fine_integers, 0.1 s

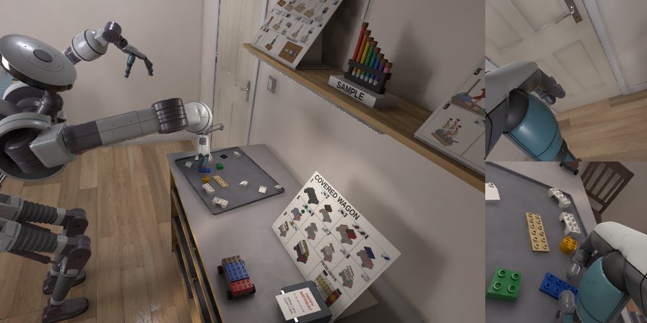R 769 -136 23, -2 -5 -100, -45 -89 5, 10, tips 24 37 133, 26 79 135, 9 55 93. L 599 481 329, 0 0 -100, -98 -18 0, 119, tips 21 14 152, 30 -130 154, 6 -130 154. Camera 269 -1279 866, 46 71 -53, 87 -47 11
76888,-13592,2260,30024,-7224,-120,955,2375,3694,13297,2603,7923,13526,882,5455,9274,59942,48083,32913,-24089,20160,-2,11900,2140,1352,15194,2992,-12963,15359,581,-13015,15447

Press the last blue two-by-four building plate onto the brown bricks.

77019,-13749,1860,30013,-7269,-124,945,2377,3674,13300,2600,7930,13522,881,5456,9285,59968,48073,32902,-24089,20162,1,11900,2140,1352,15194,2992,-12963,15359,581,-13015,15447
